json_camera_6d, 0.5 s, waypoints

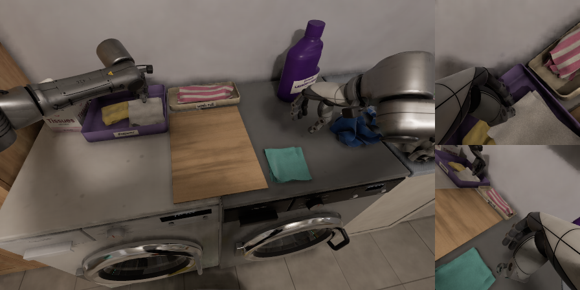R 235 -62 568, -5 59 81, -48 -72 50, 36, tips 14 25 134, 25 77 135, 7 77 135, -11 78 131. L -286 -180 816, 1 71 70, 14 70 -70, 0, tips 18 -45 133, 25 -61 135, 6 -61 136, -11 -56 131. Base. Head 0 49. Camera 551, 0 -66 -75
{"right": {"position": [0.235, -0.062, 0.568], "rotation": [-0.875, 0.366, -0.317, -0.483, -0.722, 0.496], "gripper": 0.036, "thumb": [0.014, 0.025, 0.134], "index": [0.025, 0.077, 0.135], "middle": [0.007, 0.077, 0.135], "ring": [-0.011, 0.078, 0.131]}, "left": {"position": [-0.286, -0.180, 0.816], "rotation": [0.990, -0.103, 0.093, 0.138, 0.697, -0.704], "gripper": 0.000, "thumb": [0.018, -0.045, 0.133], "index": [0.025, -0.061, 0.135], "middle": [0.006, -0.061, 0.136], "ring": [-0.011, -0.056, 0.131]}, "base": [0.000, 0.000, 0.000], "head": [0.000, 0.851]}

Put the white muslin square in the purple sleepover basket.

{"right": {"position": [0.235, -0.062, 0.568], "rotation": [-0.875, 0.366, -0.318, -0.482, -0.722, 0.496], "gripper": 0.036, "thumb": [0.014, 0.025, 0.134], "index": [0.025, 0.077, 0.135], "middle": [0.007, 0.077, 0.135], "ring": [-0.011, 0.078, 0.131]}, "left": {"position": [-0.295, -0.184, 0.832], "rotation": [0.997, -0.059, 0.050, 0.077, 0.733, -0.676], "gripper": 0.000, "thumb": [0.019, -0.062, 0.126], "index": [0.023, -0.050, 0.131], "middle": [0.006, -0.054, 0.133], "ring": [-0.011, -0.055, 0.131]}, "base": [0.000, 0.000, -0.001], "head": [0.001, 0.852]}
